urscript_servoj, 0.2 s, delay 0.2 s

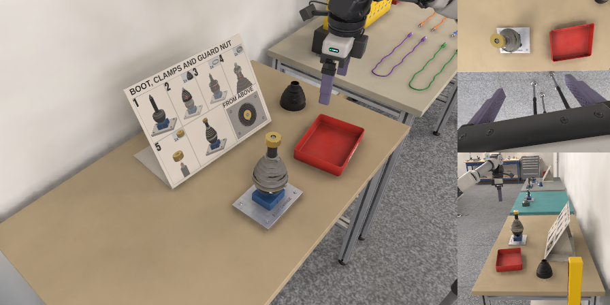R joints 73 110 -67 102 -64 107 -126, 658 -127 1201, 0 0 -100, -28 -96 0, 110. Torso joints 687. Base. Camera 722 601 1674, 16 -70 -69, -98 -21 -2
servoj([1.2702, 1.9261, -1.1675, 1.7826, -1.1172, 1.8648, -2.2013])
rq_move(0)
set_torso([0.687])
set_base([0.000, 0.000, 0.0000])

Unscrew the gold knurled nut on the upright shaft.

servoj([1.2297, 1.9775, -1.2215, 1.7253, -1.1014, 1.8206, -1.9209])
set_base([0.000, 0.000, -0.0001])
